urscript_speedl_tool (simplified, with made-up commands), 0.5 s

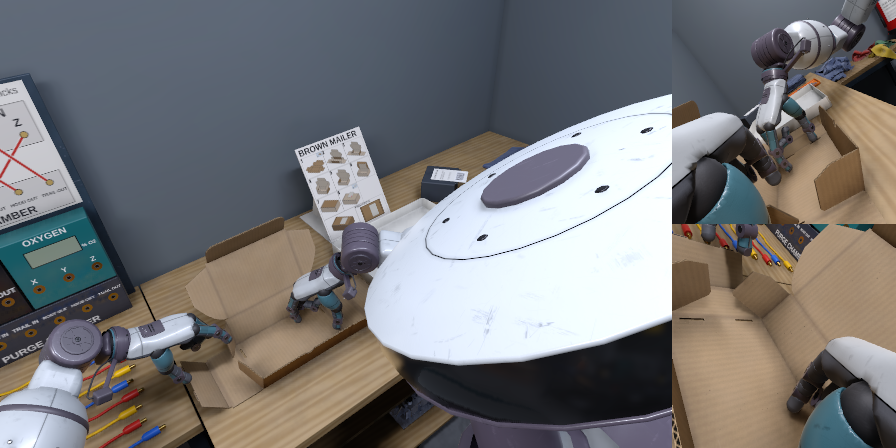R -115 786 718, 0 100 0, -96 0 26, 52, tips 21 9 153, 21 109 154, 9 54 93. L -336 716 572, 29 93 23, -74 37 -56, 60, tips 21 -3 154, 21 -113 155, 9 -54 93. Base. Camera 808, -5 57 82, 100 9 0

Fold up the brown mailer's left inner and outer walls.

right: speedl(in_tool([0.004, -0.011, -0.010, 0.00, 0.00, 0.00]), a=5)
right: rq_move(150)
right: set_thumb([0.000, 0.000, 0.000])
right: set_index([0.002, -0.008, 0.002])
right: set_middle([0.000, 0.000, 0.000])
left: speedl(in_tool([0.003, 0.001, -0.001, 0.00, 0.00, 0.00]), a=5)
left: rq_move(73)
left: set_thumb([0.000, 0.024, -0.004])
left: set_index([0.000, -0.027, -0.004])
left: set_middle([0.000, 0.000, 0.000])
set_base([0.001, 0.000, 0.001])
